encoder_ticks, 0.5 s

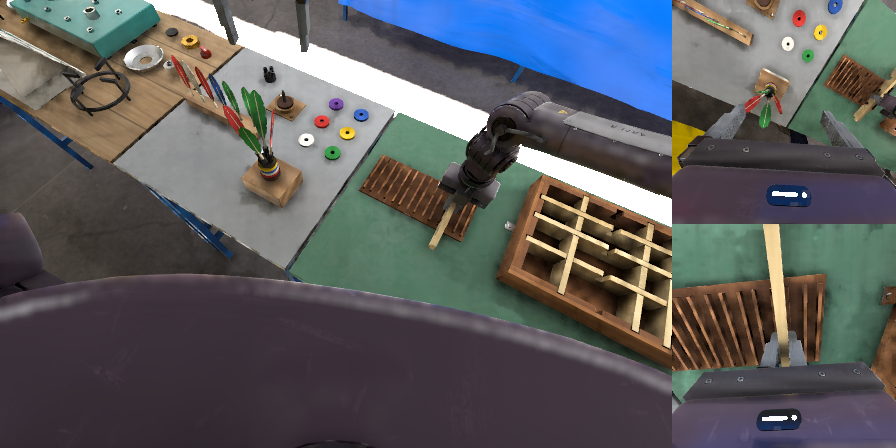R joints 80 39 -105 84 -68 -6 156, 505 -219 27, 0 0 -100, -37 -93 0, 12. L joints 130 23 -126 75 -83 40 133, 564 197 364, 0 0 -100, 0 -100 0, 110. Torso joints 817. Base. Camera 118 10 659, 42 7 -91, 17 -99 0
2954,2497,853,2999,1279,1983,3820,12,3532,2310,614,2906,1098,2498,3558,110,817,0,0,2048

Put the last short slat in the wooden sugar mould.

2973,2511,866,3024,1253,1987,3830,0,3532,2311,614,2908,1098,2497,3559,110,817,0,0,2048
